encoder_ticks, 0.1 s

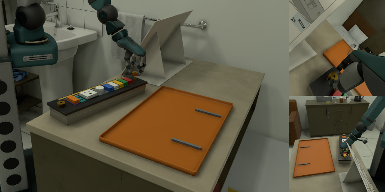R joints 48 14 132 -3 0, 379 -334 81, 0 0 -100, 67 -74 0, 9, tips 15 30 124, 15 64 125, 6 45 62. Torso joints 559. Base. Camera -97 -1274 475, 44 79 -43, 89 -46 6
2596,2210,3548,2014,2044,9,15,30,124,15,64,125,6,45,62,559,0,0,2048

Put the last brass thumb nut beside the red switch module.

2597,2218,3549,2004,2043,0,16,41,121,17,52,121,6,45,62,559,0,0,2048
